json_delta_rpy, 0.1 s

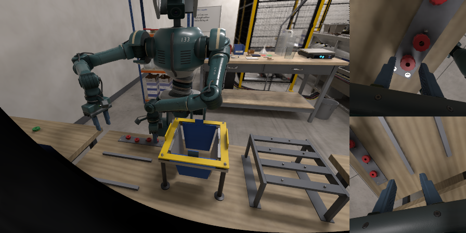R 456 -259 212, 0 0 -100, 97 -24 0, 44. L 298 -77 38, 0 0 -100, -96 -28 0, 44. Base. Camera 963 224 613, -83 -23 -52, -25 97 -4

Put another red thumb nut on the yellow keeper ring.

{"left": {"position": {"x": 0.0, "y": 0.0, "z": -3.4}}}
